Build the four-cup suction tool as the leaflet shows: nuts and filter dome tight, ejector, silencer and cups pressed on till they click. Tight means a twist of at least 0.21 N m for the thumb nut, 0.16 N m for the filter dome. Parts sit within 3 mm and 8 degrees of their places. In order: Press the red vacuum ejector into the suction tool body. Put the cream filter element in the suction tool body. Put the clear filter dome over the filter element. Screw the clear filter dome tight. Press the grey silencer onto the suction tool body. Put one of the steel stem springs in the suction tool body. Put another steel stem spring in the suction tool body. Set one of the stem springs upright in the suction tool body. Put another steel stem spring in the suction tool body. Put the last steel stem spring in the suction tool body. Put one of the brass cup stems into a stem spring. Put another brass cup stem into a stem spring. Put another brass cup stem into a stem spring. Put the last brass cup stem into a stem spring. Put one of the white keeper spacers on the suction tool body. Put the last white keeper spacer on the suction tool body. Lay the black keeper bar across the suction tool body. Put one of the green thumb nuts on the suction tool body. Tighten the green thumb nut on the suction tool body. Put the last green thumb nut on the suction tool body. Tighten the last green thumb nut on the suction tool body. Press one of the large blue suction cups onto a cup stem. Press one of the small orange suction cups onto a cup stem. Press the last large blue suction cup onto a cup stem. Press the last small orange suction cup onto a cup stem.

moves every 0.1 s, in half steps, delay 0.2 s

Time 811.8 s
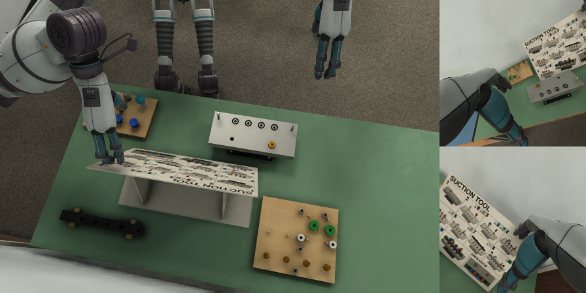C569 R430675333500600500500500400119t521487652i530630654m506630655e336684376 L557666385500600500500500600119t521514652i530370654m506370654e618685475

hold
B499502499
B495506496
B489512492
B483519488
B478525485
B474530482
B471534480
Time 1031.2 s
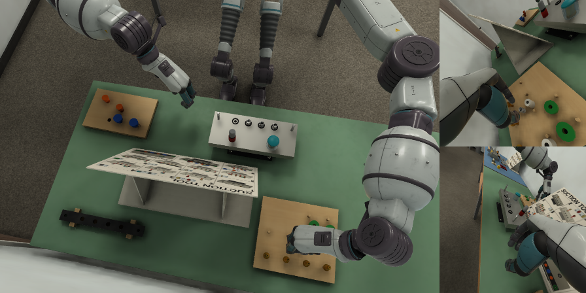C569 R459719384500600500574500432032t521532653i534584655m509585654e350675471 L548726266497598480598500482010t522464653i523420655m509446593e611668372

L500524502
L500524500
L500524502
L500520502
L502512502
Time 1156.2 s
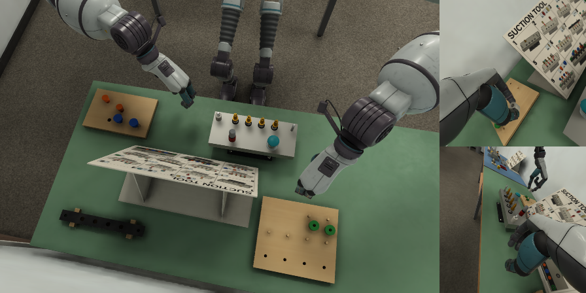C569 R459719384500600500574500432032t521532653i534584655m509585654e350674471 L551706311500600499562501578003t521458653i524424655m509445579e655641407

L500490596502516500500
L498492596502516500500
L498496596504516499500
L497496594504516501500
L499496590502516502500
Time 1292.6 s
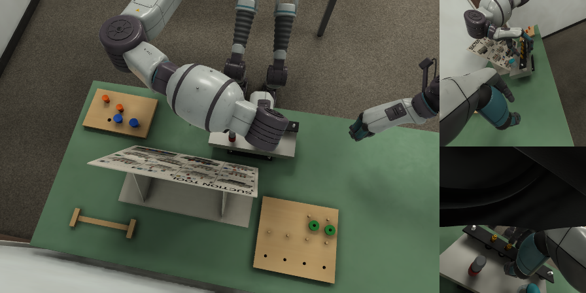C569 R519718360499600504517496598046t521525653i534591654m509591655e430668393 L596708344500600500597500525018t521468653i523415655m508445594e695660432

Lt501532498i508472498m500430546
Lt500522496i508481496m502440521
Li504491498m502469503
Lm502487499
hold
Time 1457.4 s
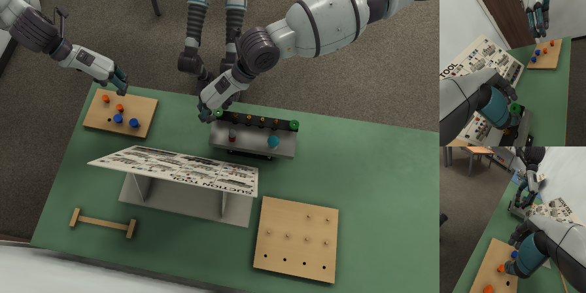C569 R407705385500600500594500465040t522528653i534589654m509588655e310660477 L490710366499600501576500565031t521468653i533417654m509416654e616635420

L498498500498424498500e453462468
L498498500498424498500
L498498500498424498500e432460454
L500500500499424496500e425466449
L500500500499430496500e424468451
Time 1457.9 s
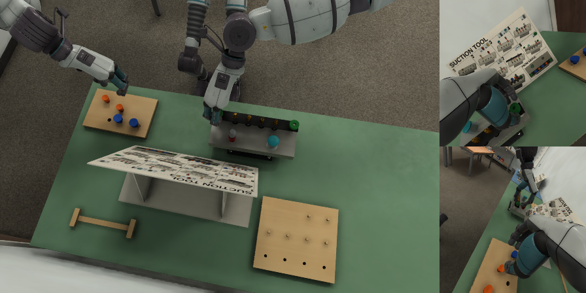C569 R407705385500600500594500465040t522528653i534589654m509588655e310660477 L490710366499600501521500598031t521468653i533417654m509416654e606628413

L500502500499440496500e427470459
L498500498499448496500e435470466
L500504500499454496500
L500506500499460496500
L500508500500464498500
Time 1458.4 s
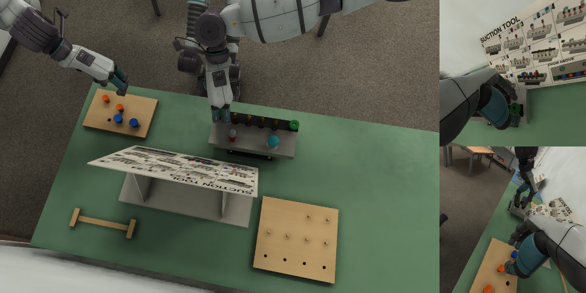C569 R407705385500600500594500465040t522528653i534589654m509588655e310660477 L490711366499600500467499595031t521468653i533417654m509416654e590622403

L500508500500470498500
L500508500500478498500
L500506500500486498500
L500504500
L500502498502496500500
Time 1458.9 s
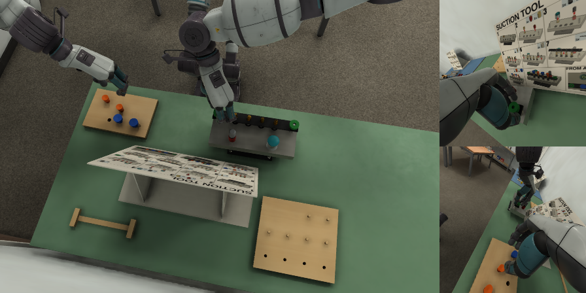C569 R407705385500600500594500465040t522528653i534589654m509588655e310660477 L490712366500600500444500583031t521468653i533417654m509416654e582619399

hold
L500502500500500500500
Lt500498500
Lt500495500i500504500m500503500
Lt500494500m500504500
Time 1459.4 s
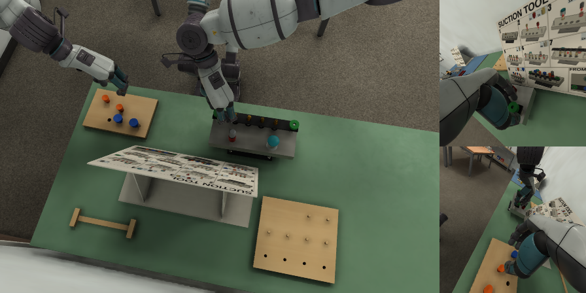C569 R407705385500600500594500465040t522528653i534589654m509588655e310660477 L490713366500600500442500582031t521468653i533417654m509416654e581619399

Lt500494500i500505500m500504500
Lt500500499i500505500m500504500
Li500505500m500504500
Lt500497499i500501500m500499500
Lt501490498i500501499m500501499
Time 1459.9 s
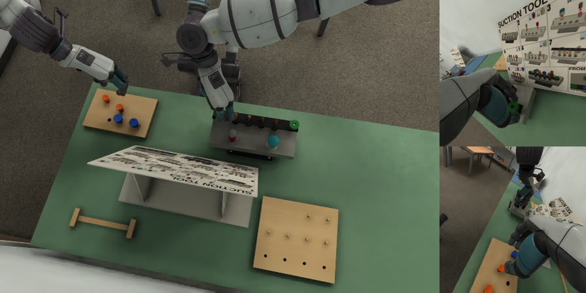C569 R407705385500600500594500465040t522528653i534589654m509588655e310660477 L490713366500600500442500582023t521466653i533422655m509421654e581619399

Lt502484497i499503498m500502498
Lt502482496i499506498m500506498
Lt501484496
Li499507498
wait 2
L502500498500502500500
L502500498500508500500
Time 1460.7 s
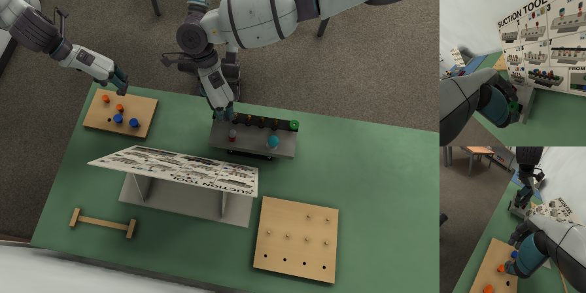C569 R407705385500600500594500465040t522528653i534589654m509588655e310660477 L490713366500600500442500582021t521463653i533422654m509421654e581619399

L502500498500514500500e517510505
L502500498500524500500e528512509
L502500498500534500500e537514515
L502500498500544500500e549516523
L502500498500550500500e558522528
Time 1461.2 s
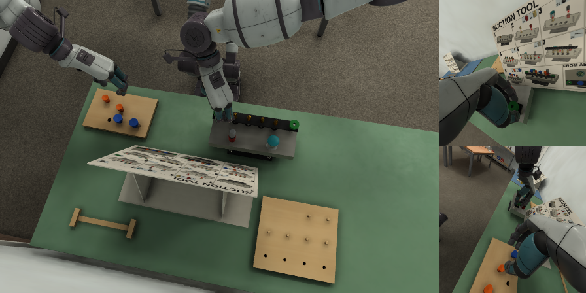C569 R407705385500600500594500465040t522528653i534589654m509588655e310660477 L490713366500600500456500590021t521463653i533422654m509421654e586621401

L502498498498552502500e563526531
L502498498498554502500e565528533
L502498498500554502500e564530535
L502500498500552502500e562534535
L502500498500552502500
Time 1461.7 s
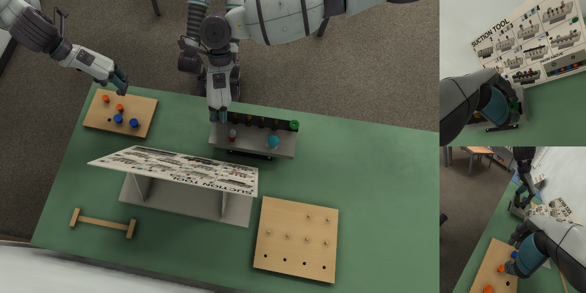C569 R407705386500600500594500465040t522528653i534589654m509588655e310659477 L490713366501600500499500600021t521463653i533422654m509421654e600627408

L502498498498554502500
L501500496498554502500
L501500496500552502500
L499498496500552502500e537530526
L499498496500554502500
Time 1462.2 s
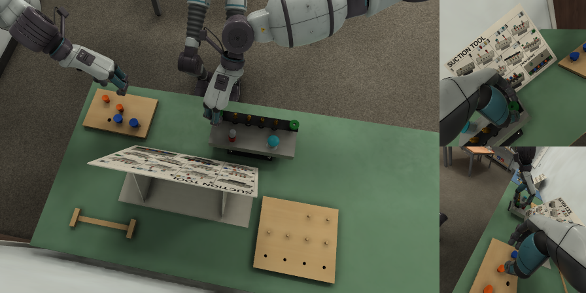C569 R407705386500600500594500465040t522528653i534589654m509588655e310660477 L490713366501600500542500591021t521463653i533422654m509422654e611633415

L499498496500554502500
L499498496500552502500
L498498498500552502500
L497498496500552502500e511522502
L499498496500554502500
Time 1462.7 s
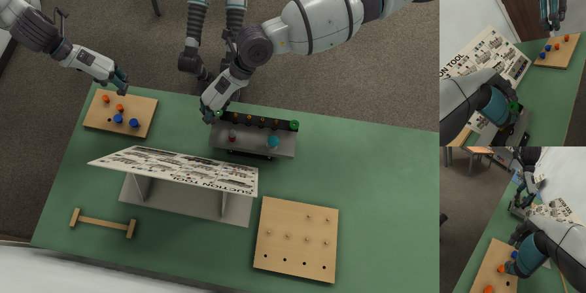C569 R407705386500600500594500465040t522528653i534589654m509588655e310660477 L490713366501600500578499563021t521463653i533422654m509422654e617638419

L499498496500554502500
L497498496500554502500
L498500498500552502500
L498500498500552500500
L498498498500552500500
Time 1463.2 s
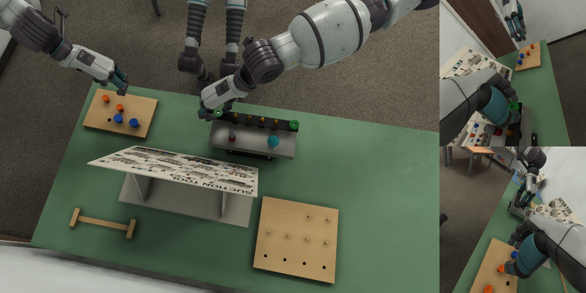C569 R407705385500600500594500465040t522528653i534589654m509588655e310660477 L490713366500600500598500522021t522463653i533422654m509422654e617643417

L498498498502554500500e478524468
L498500498502554500500
L498500498502554500500
L498500498502552500500
L498500498502552500500
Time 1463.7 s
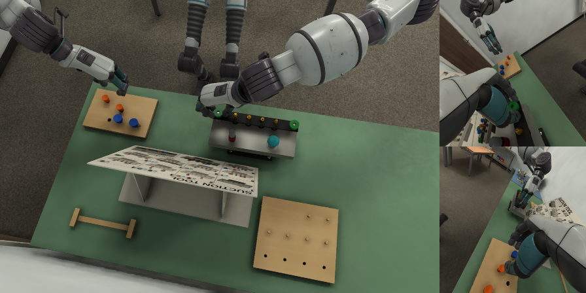C569 R407705385500600500594500465040t522528653i534589654m509588655e310660477 L490713366500600500597500477021t522463653i533422654m509422654e612648410

L498500498500554500500
L498500500500554500500
L498500500500554500500
L496500501502552498500
L496500501502552498500e452504462
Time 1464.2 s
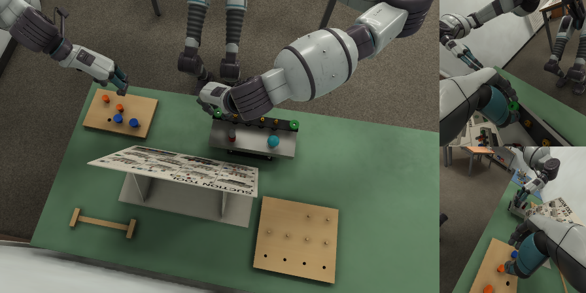C569 R407705385500600500594500465040t522528653i534589654m509588655e310660477 L490713366499600499577500436021t522463653i533422654m509422654e603650402

L496500501502554498500e455506464
L496500501500554500500
L498498500500554500500
L498500502500552498500t499485496
L496500501500554498500
